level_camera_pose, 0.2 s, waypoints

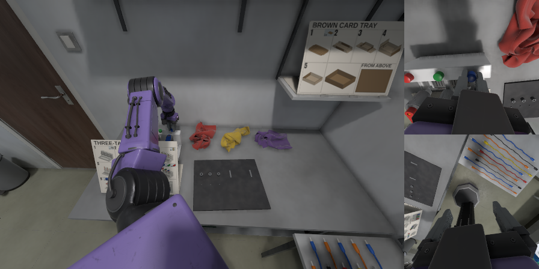R 371 290 -5, 0 100 0, 60 0 -80, 94. L -192 635 679, 0 100 1, 95 1 -30, 21. Base. Head 53 45. Camera 782, 0 71 70, 100 0 0
R593572249500600500560500420094 L452659420500600501595501470021 B500500500 E500500

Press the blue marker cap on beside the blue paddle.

L452660420500600501595501470011
